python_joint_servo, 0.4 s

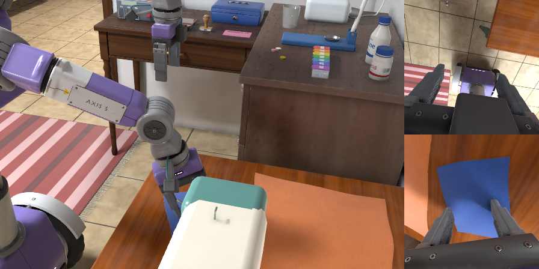R joints 11 84 24 39 -45 45 -102, 694 -135 787, 30 14 -94, -85 -40 -33, 65. L joints -10 45 -8 80 -17 57 14, 544 152 965, 0 0 -100, 0 -100 0, 94. Torso joints 238. Camera 872 -837 1390, -20 84 -51, 97 25 3
right.servo_j([0.190, 1.459, 0.413, 0.683, -0.789, 0.794, -1.773])
right.gripper.move(0.065)
left.servo_j([-0.180, 0.789, -0.148, 1.402, -0.291, 1.002, 0.237])
left.gripper.move(0.094)
torso.move(0.238)

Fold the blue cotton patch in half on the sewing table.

right.servo_j([0.174, 1.458, 0.375, 0.671, -0.782, 0.945, -1.762])
right.gripper.move(0.066)
left.servo_j([-0.180, 0.790, -0.148, 1.400, -0.290, 1.003, 0.237])
